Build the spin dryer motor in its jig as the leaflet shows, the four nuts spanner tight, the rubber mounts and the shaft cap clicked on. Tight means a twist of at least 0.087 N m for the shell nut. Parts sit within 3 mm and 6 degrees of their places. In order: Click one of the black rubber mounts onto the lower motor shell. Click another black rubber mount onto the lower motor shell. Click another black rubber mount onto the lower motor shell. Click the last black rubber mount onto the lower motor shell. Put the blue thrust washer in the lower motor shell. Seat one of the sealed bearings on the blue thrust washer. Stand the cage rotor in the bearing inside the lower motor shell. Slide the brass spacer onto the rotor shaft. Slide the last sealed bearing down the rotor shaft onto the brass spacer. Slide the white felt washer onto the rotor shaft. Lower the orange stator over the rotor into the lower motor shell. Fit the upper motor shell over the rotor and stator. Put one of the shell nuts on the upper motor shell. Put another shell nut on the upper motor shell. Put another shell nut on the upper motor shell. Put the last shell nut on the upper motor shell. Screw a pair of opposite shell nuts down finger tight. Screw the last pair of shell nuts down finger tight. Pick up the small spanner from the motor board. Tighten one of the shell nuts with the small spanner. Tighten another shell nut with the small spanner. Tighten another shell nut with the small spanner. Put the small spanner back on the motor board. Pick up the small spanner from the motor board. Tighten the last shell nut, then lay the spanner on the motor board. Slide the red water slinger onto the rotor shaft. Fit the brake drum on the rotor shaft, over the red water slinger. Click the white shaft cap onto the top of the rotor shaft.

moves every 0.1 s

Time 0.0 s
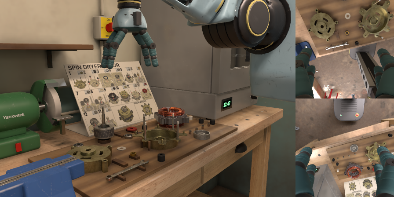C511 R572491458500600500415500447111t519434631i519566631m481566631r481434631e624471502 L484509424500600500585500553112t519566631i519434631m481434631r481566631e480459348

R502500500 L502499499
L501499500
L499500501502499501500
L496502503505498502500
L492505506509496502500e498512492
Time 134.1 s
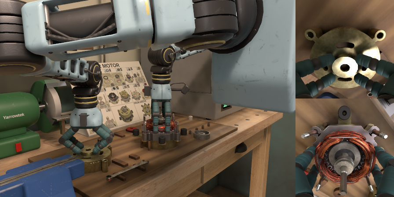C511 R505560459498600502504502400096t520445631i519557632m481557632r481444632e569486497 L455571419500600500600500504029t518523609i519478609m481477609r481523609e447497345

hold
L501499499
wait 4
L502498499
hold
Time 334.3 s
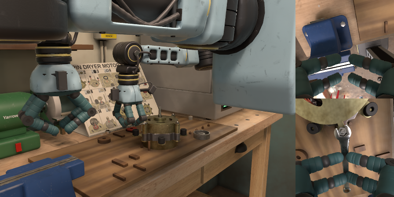C511 R482558438500600500551500414003t519491609i519510610m481507609r481496605e547506479 L455540367500600500584500554010t519513609i519487609m481487609r481513609e472488292

R502499500500497500500
R503499499500495500500
R503499498500494500500
R503500498500495500500
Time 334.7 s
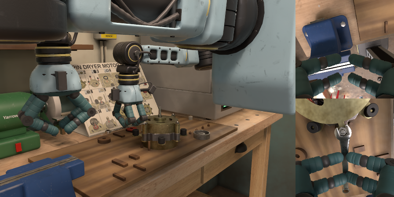C511 R482558438500600500555500416003t519491609i519510609m481507609r481496605e547506479 L455540367500600500584500554010t519513609i519487609m481487609r481513609e472488292

R503499499500496500500
hold
R502499500
hold
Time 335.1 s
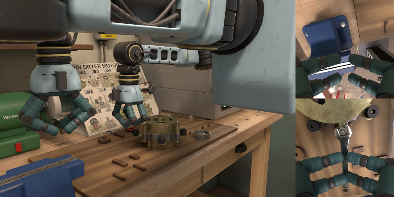C511 R482558437500600500557500418003t519491609i519510609m481507609r481496605e547505479 L455540367500600500584500554010t519513609i519487609m481487609r481513609e472488292

hold
hold
R501497500
R501496500
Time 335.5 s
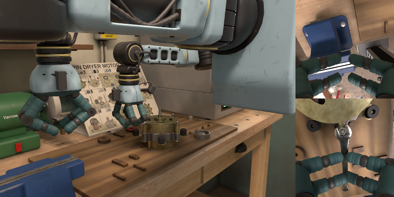C511 R482558437500600500557500418003t519491609i519510609m481507609r481496605e547505479 L455540367500600500584500554010t519513609i519487609m481487609r481513609e472488292

R502494499
R502494495500499500500
R502494489500498501500
R503497479499496502500
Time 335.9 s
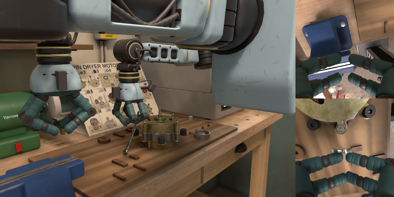C511 R482556436500600500558500419003t519490610i519509609m481507609r481496605e546505478 L455540367500600500584500554010t519513609i519487609m481487609r481513609e472488292

R504501469498495503500
R505510460497493503500
R505518454497492503500
R505524451496492504500
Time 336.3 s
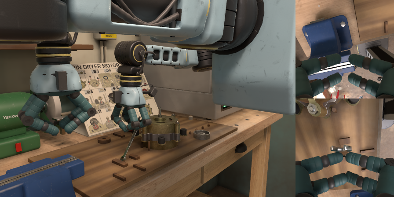C511 R483559424497600497564500423002t519490609i519508608m481507609r481496605e543507474 L455540367500600500584500554010t519513609i519487609m481487609r481513609e472488292

R504527451496492504500
R504530458496493504500t500505497i500495497m500491493r500504498
R504531469497495503500
R504528482498497502500t500505497
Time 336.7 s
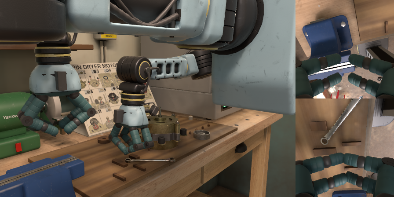C511 R484569408493600493570500429000t519493608i519504606m481507609r481496605e541513468 L455540367500600500584500554010t519513609i519487609m481487609r481513609e472488292

R503523492t500505497i500495497
R502516497r500505498
R501511499m500491493
Rt500502499i500498500m500495497r500501501
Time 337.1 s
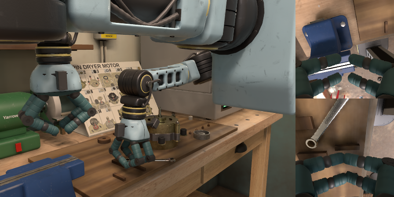C511 R484576406493599492571499430000t519494608i519504606m481507609r481496605e541516466 L455540367500600500584500554010t519513609i519487609m481487609r481513609e472488292

Rt500500501i500502502m500499499r500498503
Rt500499500
Rt500500499r500498501
hold
R502499501
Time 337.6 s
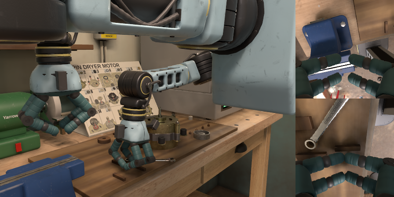C511 R484576406493599492571500430000t519492608i519506608m481507609r481493607e541516466 L455540367500600500584500554010t519513609i519487609m481487609r481513609e472488292

R504497503501503500500t500499500i500502500m500501499r500498500
R506494507501508500500t500495500i500506501m500505500r500494501
R510489512502516499500t500493500i500509501m500508500r500491501
R514485517502522498500m500508500r500493501
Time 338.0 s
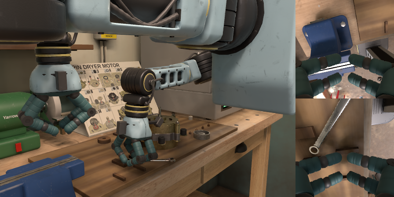C511 R486574409492600494562500422009t519487609i519512609m481512609r481487608e542515468 L455540367500600500584500554010t519513609i519487609m481487609r481513609e472488292

R518486522502529496500t500496501m500505500
R521490525502533495500i500501500m500502500
R522499526502534495500
R520507525502533495500
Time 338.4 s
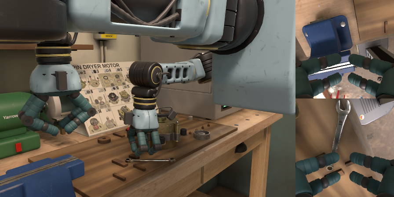C511 R493571417496600499529500404014t519485609i519515609m481515609r481485609e547516473 L455540367500600500584500554010t519513609i519487609m481487609r481513609e472488292

R517511521501527495500
R513511515501521496500
R508507509501512498500
hold
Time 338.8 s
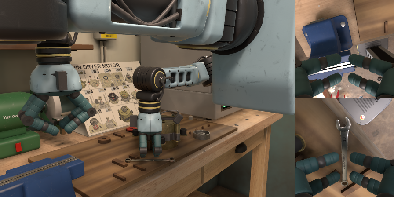C511 R496575423499600500506500400014t519484609i519515609m481515609r481485609e551518476 L455540367500600500584500554010t519513609i519487609m481487609r481513609e472488292

hold
R502500500
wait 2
R503501500499498500500
R503503499499496499500
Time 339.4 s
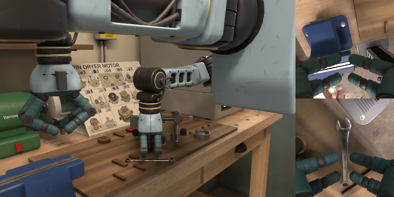C511 R497575423500600500507500400014t519484609i519515609m481515609r481485609e551519476 L455540367500600500584500554010t519513609i519487609m481487609r481513609e472488292

R503505499
R502507500
R502508500
R502509500
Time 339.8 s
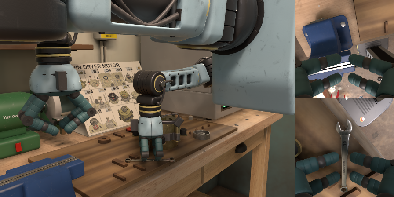C511 R497578422501600500509500400014t519484609i519515609m481515609r481485609e552519476 L455540367500600500584500554010t519513609i519487609m481487609r481513609e472488292

R501506500
R501503500
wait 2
R501499500500500501500t500505499i500495500m500495500r500505500
hold
